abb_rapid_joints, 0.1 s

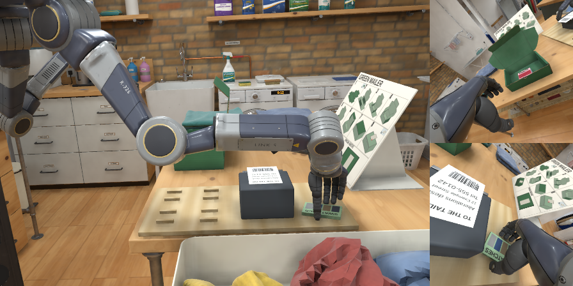R joints 62 45 -27 45 55 -76 -77, 487 -523 887, 1 1 -100, 89 46 2, 62, tips 15 7 125, 21 84 125, 4 84 125, -13 84 122, -27 84 109. L joints 86 29 -64 122 59 -86 -26, 417 245 1073, 18 -11 -98, -82 53 -21, 66, tips 15 -6 124, 21 -87 126, 4 -87 126, -13 -87 122, -27 -90 109. Torso joints 696. Base. Camera -205 -981 1283, 62 73 -28, 75 -65 -5
T_ROB_R: MoveAbsJ [61.9,44.6,-26.7,45.3,55.2,-75.9,-76.5], vmax, fine, tool0;
T_ROB_R: g_MoveTo 61.8;
T_ROB_R: Set_thumb [15.1,7.1,124.6];
T_ROB_R: Set_index [21.0,83.7,125.4];
T_ROB_R: Set_middle [4.1,84.2,125.3];
T_ROB_R: Set_ring [-12.6,84.4,121.5];
T_ROB_R: Set_little [-27.1,83.6,109.3];
T_ROB_L: MoveAbsJ [86.0,28.5,-64.4,121.6,58.8,-86.1,-25.8], vmax, fine, tool0;
T_ROB_L: g_MoveTo 66.3;
T_ROB_L: Set_thumb [15.1,-5.9,124.5];
T_ROB_L: Set_index [21.0,-87.1,125.5];
T_ROB_L: Set_middle [4.0,-87.3,125.8];
T_ROB_L: Set_ring [-12.7,-87.5,121.8];
T_ROB_L: Set_little [-27.3,-90.0,108.9];
Set_torso [696.2];
Set_base [0.0,0.0,0.0];

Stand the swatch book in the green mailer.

T_ROB_R: MoveAbsJ [61.8,44.7,-26.6,45.2,55.2,-75.9,-76.6], vmax, fine, tool0;
T_ROB_R: g_MoveTo 37.4;
T_ROB_R: Set_thumb [15.1,18.1,124.6];
T_ROB_R: Set_index [21.0,76.9,125.4];
T_ROB_R: Set_middle [4.1,74.2,125.3];
T_ROB_R: Set_ring [-12.6,77.6,121.5];
T_ROB_R: Set_little [-27.1,78.6,109.3];
T_ROB_L: g_MoveTo 66.8;
T_ROB_L: Set_thumb [15.2,-5.9,124.5];
T_ROB_L: Set_index [20.9,-87.2,125.5];
T_ROB_L: Set_middle [4.0,-87.5,125.8];
T_ROB_L: Set_ring [-12.6,-87.6,121.8];
T_ROB_L: Set_little [-27.3,-90.0,109.2];
